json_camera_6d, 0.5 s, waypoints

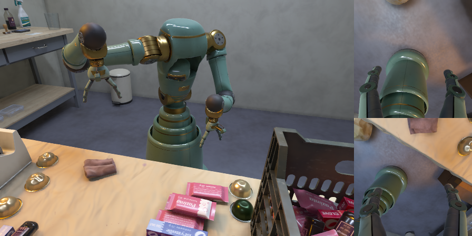R -220 -60 670, -1 88 48, -95 14 -29, 83, tips 0 -50 96, 0 49 97. L 137 96 915, -1 88 48, -86 24 -45, 83, tips 0 50 96, 0 -49 97. Camera 1165, 1 -88 -48
{"right": {"position": [-0.220, -0.060, 0.670], "rotation": [0.322, 0.457, -0.829, -0.947, 0.145, -0.287], "gripper": 0.083, "thumb": [0.000, -0.050, 0.096], "index": [0.000, 0.049, 0.097]}, "left": {"position": [0.137, 0.096, 0.915], "rotation": [0.513, 0.418, -0.750, -0.858, 0.241, -0.453], "gripper": 0.083, "thumb": [0.000, 0.050, 0.096], "index": [0.000, -0.049, 0.097]}}

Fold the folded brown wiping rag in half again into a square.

{"done": true}
